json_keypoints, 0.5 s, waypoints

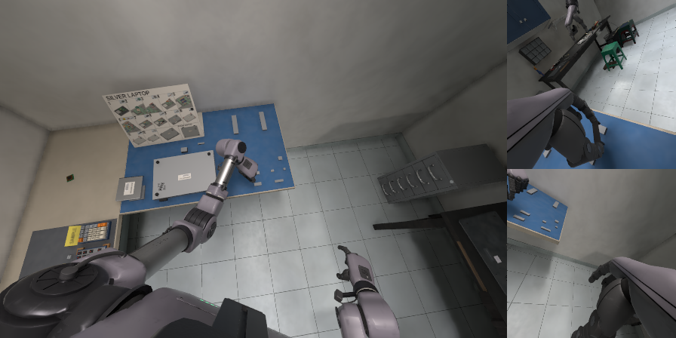R 229 -327 977, 0 0 -100, 100 0 0, 56, tips 15 -2 124, 25 95 126, 5 44 74, -11 40 66, -27 38 60. L 462 133 888, -1 -2 -100, 17 98 -2, 19, tips 14 -23 124, 22 -69 126, 5 -45 62, -12 -43 55, -28 -40 51. Base. Head 19 69. Camera 212 19 1710, 34 12 -93, 32 -95 0
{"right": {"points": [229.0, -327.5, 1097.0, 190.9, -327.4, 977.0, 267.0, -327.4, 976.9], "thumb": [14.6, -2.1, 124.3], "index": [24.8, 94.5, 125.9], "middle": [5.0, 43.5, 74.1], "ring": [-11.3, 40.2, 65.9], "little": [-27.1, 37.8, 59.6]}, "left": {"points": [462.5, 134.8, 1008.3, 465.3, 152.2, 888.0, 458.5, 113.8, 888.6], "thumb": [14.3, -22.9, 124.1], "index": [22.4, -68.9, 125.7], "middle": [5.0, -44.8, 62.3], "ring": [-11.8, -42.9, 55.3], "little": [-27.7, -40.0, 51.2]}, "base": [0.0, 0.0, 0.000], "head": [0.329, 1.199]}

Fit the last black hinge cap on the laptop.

{"right": {"points": [231.0, -330.3, 1098.2, 193.0, -330.4, 978.2, 269.1, -330.4, 978.2], "thumb": [14.8, -1.4, 125.0], "index": [24.9, 94.5, 125.9], "middle": [5.0, 43.4, 73.9], "ring": [-11.4, 40.4, 65.8], "little": [-27.1, 38.0, 59.3]}, "left": {"points": [464.7, 131.0, 1008.7, 466.1, 141.3, 888.5, 461.9, 117.9, 888.8], "thumb": [18.8, -48.7, 116.1], "index": [20.4, -43.0, 116.5], "middle": [5.0, -44.9, 62.2], "ring": [-11.6, -42.6, 55.6], "little": [-27.5, -40.1, 51.1]}, "base": [52.0, -96.5, 0.186]}
